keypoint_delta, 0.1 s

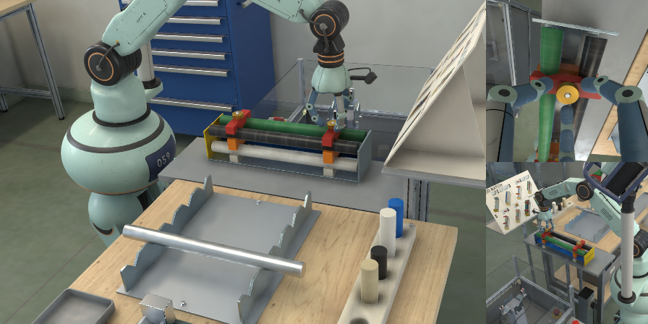R 149 654 1279, 0 100 0, -73 0 -68, 40, tips 0 -28 147, 24 14 146, -25 14 146. Base. Camera 1687, -5 50 86, 99 11 0

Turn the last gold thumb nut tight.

R500500500475500511527499488i500500500m500500500 B500500500
